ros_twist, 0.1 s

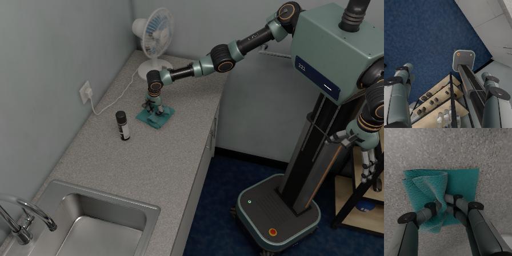R 595 -503 44, 3 -17 -98, 48 -86 16, 1, tips 0 -19 145, 12 0 145, -12 0 146. L 314 326 443, 0 0 -100, 0 -100 0, 126, tips 0 75 145, 12 -74 147, -12 -74 147. Camera 1008 593 1211, -34 -58 -74, -87 49 1

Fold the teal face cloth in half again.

right_twist: {linear: {x: -0.001, y: 0.004, z: 0.020}, angular: {x: -0.04, y: -0.07, z: 0.00}}
right_gripper: {position: 0.000}
right_thumb: {thumb_x: 0.000, thumb_y: -0.054, thumb_z: 0.034}
right_index: {index_x: 0.000, index_y: 0.071, index_z: 0.034}
right_middle: {middle_x: 0.000, middle_y: 0.067, middle_z: 0.036}
left_twist: {linear: {x: 0.000, y: 0.000, z: 0.000}, angular: {x: 0.00, y: 0.00, z: 0.00}}
left_gripper: {position: 0.126}
left_thumb: {thumb_x: 0.000, thumb_y: 0.000, thumb_z: 0.000}
left_index: {index_x: 0.000, index_y: 0.000, index_z: 0.000}
left_middle: {middle_x: 0.000, middle_y: 0.000, middle_z: 0.000}
